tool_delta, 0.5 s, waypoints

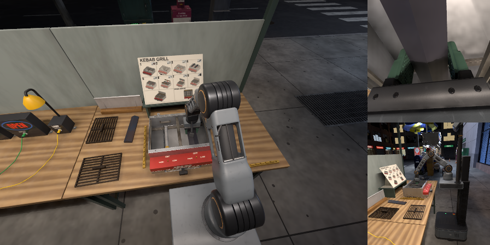R 48 695 518, 1 100 0, -99 1 -14, 56. Base. Head -8 50. Camera 802, 0 77 64, 100 0 0

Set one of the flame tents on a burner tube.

R500500504500500500490 B500500500
